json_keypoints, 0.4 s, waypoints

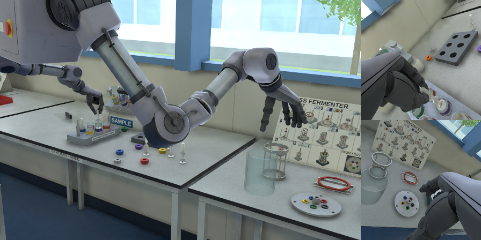R 550 -419 1104, 0 0 -100, 100 -9 0, 96, tips 15 -12 123, 26 105 124, 5 106 125, -16 106 122, -40 102 103. L 448 572 941, 14 -5 -99, -98 13 -14, 1, tips 15 -36 124, 21 -57 126, 5 -48 123, -12 -43 56, -28 -40 51. Base. Camera -370 -1117 1425, 60 76 -27, 79 -61 3
{"right": {"points": [550.7, -419.4, 1223.5, 492.7, -414.1, 1103.6, 608.3, -424.3, 1103.4], "thumb": [15.0, -12.1, 123.1], "index": [25.9, 105.5, 124.4], "middle": [5.0, 106.3, 125.3], "ring": [-16.1, 106.2, 121.7], "little": [-39.7, 102.1, 103.2]}, "left": {"points": [431.4, 578.1, 1060.2, 437.4, 573.6, 940.0, 458.2, 570.9, 943.0], "thumb": [15.0, -36.4, 124.2], "index": [21.3, -57.1, 126.0], "middle": [5.0, -48.2, 122.8], "ring": [-11.8, -42.8, 56.0], "little": [-27.8, -40.3, 50.8]}, "base": [0.0, 0.0, 0.000]}

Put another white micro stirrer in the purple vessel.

{"right": {"points": [551.0, -418.9, 1224.0, 492.8, -413.9, 1104.2, 608.4, -423.5, 1103.8], "thumb": [15.0, -11.9, 123.1], "index": [25.9, 105.4, 124.4], "middle": [5.0, 106.2, 125.3], "ring": [-16.1, 106.2, 121.8], "little": [-39.7, 102.0, 103.2]}, "left": {"points": [431.6, 576.7, 1024.9, 438.4, 572.2, 904.8, 458.0, 569.7, 907.6], "thumb": [18.0, -47.0, 121.0], "index": [20.3, -44.6, 121.3], "middle": [5.0, -48.9, 122.7], "ring": [-11.6, -42.4, 56.0], "little": [-27.6, -40.4, 50.7]}, "base": [-0.5, -0.3, 0.000]}
